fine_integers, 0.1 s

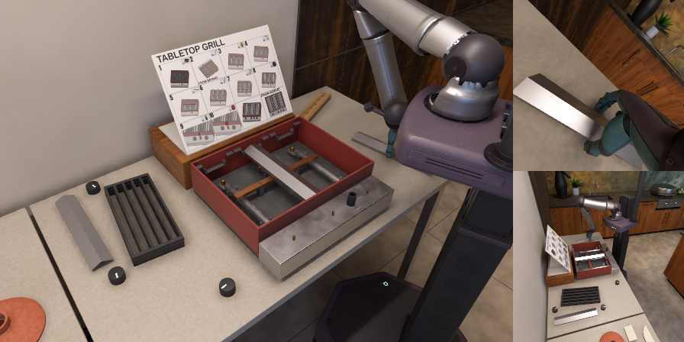R 200 -295 25, 0 -2 -100, -21 -98 2, 69, tips 15 5 124, 24 89 125, 6 89 126, -10 40 66, -22 39 59. Base. Camera 57 907 833, 39 -67 -64, -86 -51 1
19981,-29506,2471,31063,-3349,-47,6877,1510,529,12448,2359,8885,12549,627,8928,12566,-984,4014,6629,-2162,3937,5932,0,0,0

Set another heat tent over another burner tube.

20029,-29449,1626,31055,-3342,-45,7005,1517,391,12444,2367,8903,12549,630,8847,12540,-984,4021,6675,-2148,3938,5938,-3,26,1
